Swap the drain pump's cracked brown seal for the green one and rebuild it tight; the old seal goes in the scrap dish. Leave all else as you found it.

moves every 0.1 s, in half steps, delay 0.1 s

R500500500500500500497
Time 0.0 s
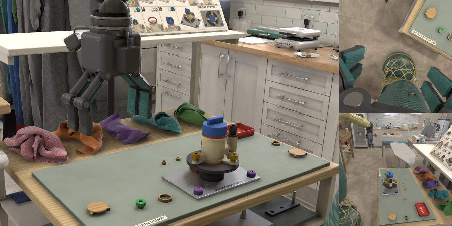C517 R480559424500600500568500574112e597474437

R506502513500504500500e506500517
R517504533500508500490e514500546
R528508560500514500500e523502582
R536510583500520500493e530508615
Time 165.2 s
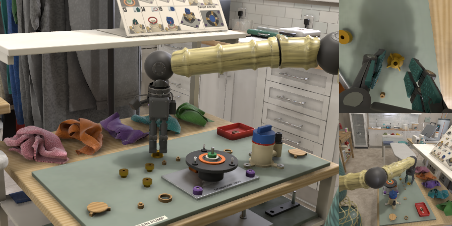C517 R497622560500600500495500600049e615547549

R501518498
hold
hold
R498498499500498500460
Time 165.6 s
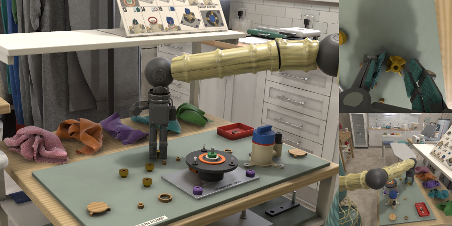C517 R497624560500600500495500600049e615548550

R500498500500498500460
R500498500500500500460
R500498500500502500465
hold
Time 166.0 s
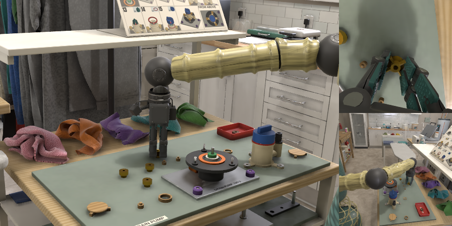C517 R497624560500600500495500600030e615548550

hold
R499480497
R500458496e506490496
R510442487e517484494
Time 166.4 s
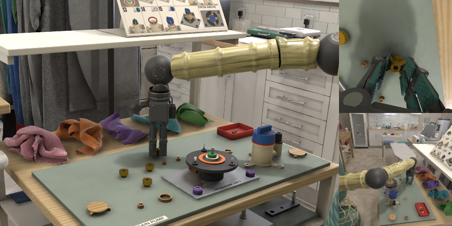C517 R497620560500600500495500600030e616547549

R521440478e529478492
R539442462e544474492
R554450446e559476493
R565454438e568478492
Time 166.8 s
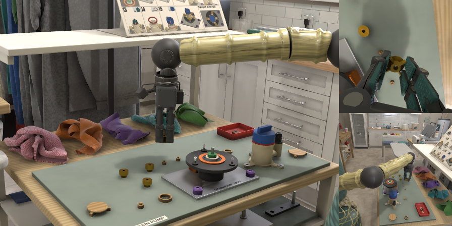C517 R505608552500600501495499600030e625542547

R569456435e570480491
R568458432e568484490
R566460431e564486491
R566458431e560486489
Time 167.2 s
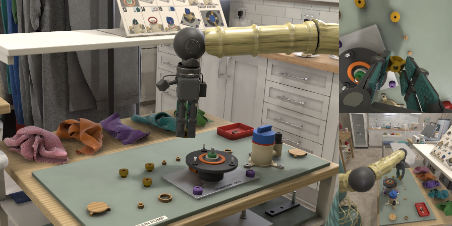C517 R519599538500600501495499600030e640538545

R563458432e558488489
R556466440
R547480452
R529506471
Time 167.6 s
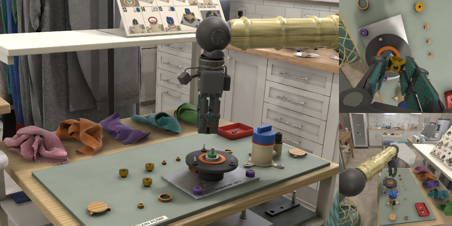C517 R531592526500600501495499600030e651536543

R514530486
R503540497
R501534498e501516509
R499518497
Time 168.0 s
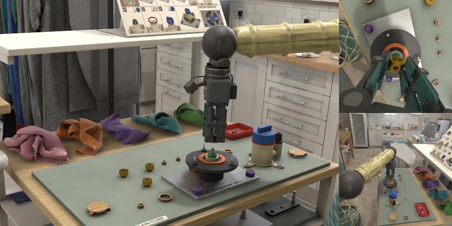C517 R533599524501600500495500600030e652538544

R498506499
hold
hold
R500502500
R502508501
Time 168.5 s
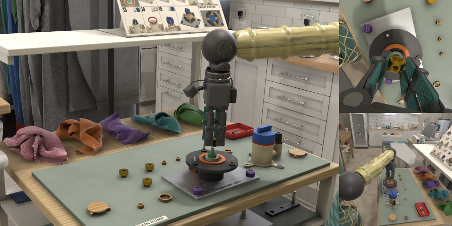C517 R533599524500600500495500600030e652539544

R502510501
R502510501
R501510498
R499512497
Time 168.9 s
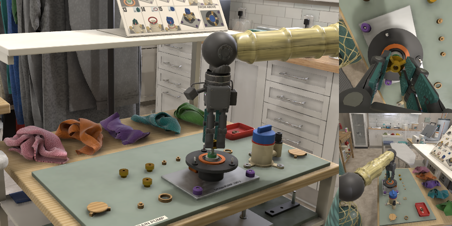C517 R534602524500600500495500600030e652539545

R498512499
R500512500
R500510500
R500510500
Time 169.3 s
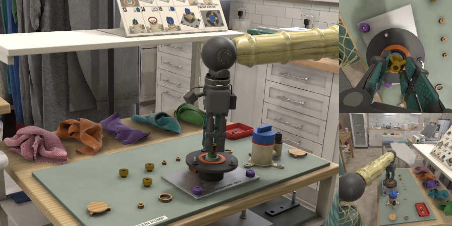C517 R534604524501600500495500600030e652540545

R498512499
R499512497
R501508498
hold
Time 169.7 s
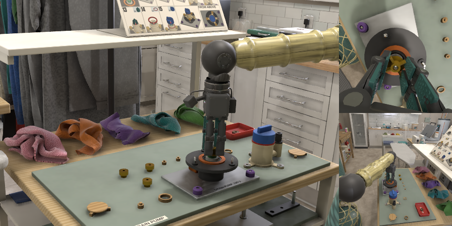C517 R533606524500600500495500600030e651540545

hold
hold
R500500500500500500500
hold
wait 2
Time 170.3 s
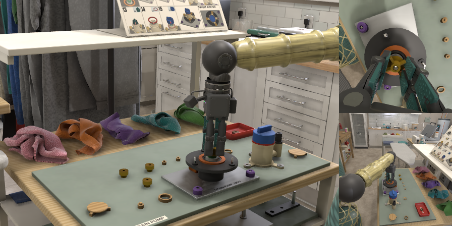C517 R533606524500600500495500600030e652540545

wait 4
R500500500500500500519
hold
hold
hold
R499496497
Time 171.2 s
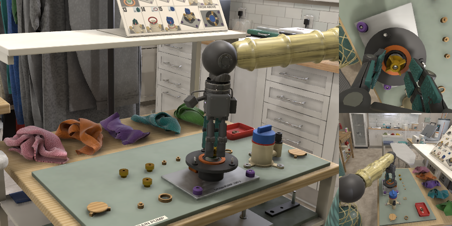C517 R534606524500600500495500600049e652540545

R499482497
R502468501500498500503
R512456507500494500500
R525454518500488500510
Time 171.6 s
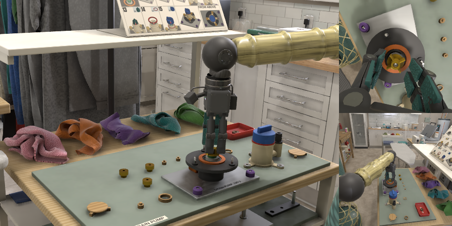C517 R534602525500600500494500600052e654539544

R546466535500480500500e549524500
R564484551500472500508e567544505
R574492559500468500500e576552504
R580492559501466498507e577552500
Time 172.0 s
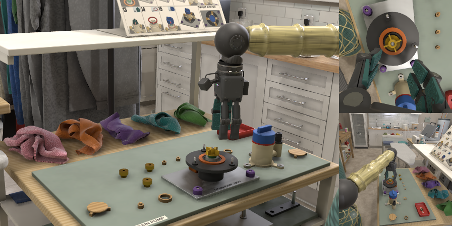C517 R545595533499600500477500597068e667547544

R582492560501466498500e574554497
R581492562501466498506e571556496
R575494560501466498500
R567494554501470498500
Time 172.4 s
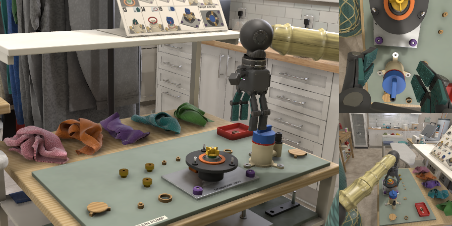C517 R563594547499600500453500588081e683559543

R549494539501478498503
R534496524501484498500
R516500513
R505500504
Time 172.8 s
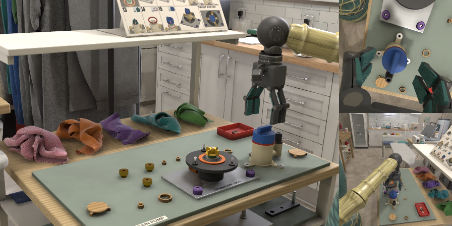C517 R572593554500600499440500580084e689564542

hold
hold
hold
R499516497
